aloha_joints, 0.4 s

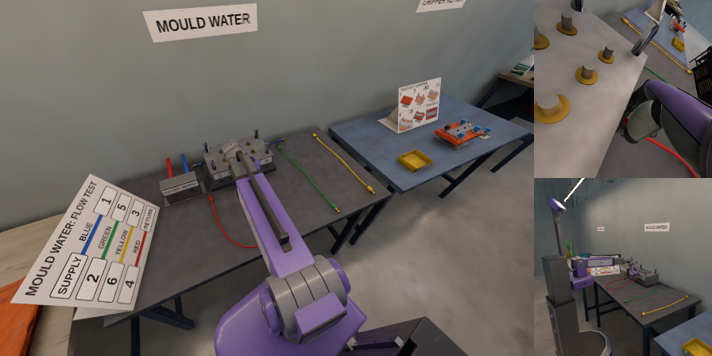R joints 14 85 96 -29 -79 95, 627 -230 71, 15 11 -98, -21 -97 -14, 12, tips 14 36 121, 24 62 123, 6 63 124, -8 30 71, -18 28 71. Torso joints 710. Base. Camera 17 123 808, 53 -40 -75, -60 -80 0
[0.248, 1.486, 0.096, -0.511, -1.380, 1.651, 0.13, 0.014, 0.036, 0.121, 0.024, 0.062, 0.123, 0.006, 0.063, 0.124, -0.008, 0.030, 0.071, -0.018, 0.028, 0.071, 0.710, 0.000, 0.000, 0.000]

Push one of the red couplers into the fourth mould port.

[0.247, 1.481, 0.090, -0.509, -1.373, 1.654, 0.00, 0.016, 0.040, 0.121, 0.024, 0.060, 0.122, 0.007, 0.059, 0.123, -0.009, 0.030, 0.069, -0.016, 0.028, 0.071, 0.710, 0.000, 0.000, 0.000]
